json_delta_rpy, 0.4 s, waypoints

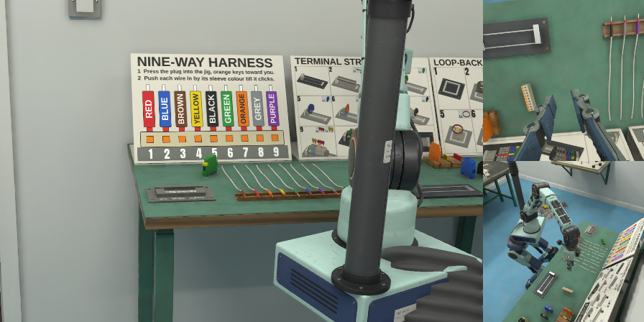R 421 -392 148, -1 1 -100, 19 98 1, 28. Base. Camera -752 818 520, 79 -54 -28, -55 -83 5

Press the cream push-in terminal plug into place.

{"arm": {"position": {"x": -1.8, "y": -93.1, "z": -55.8}, "rotation": {"roll": -0.4, "pitch": -0.5, "yaw": -2.6}}, "base": {"forward": -0.3, "left": -0.1, "turn_left": 0.0}}
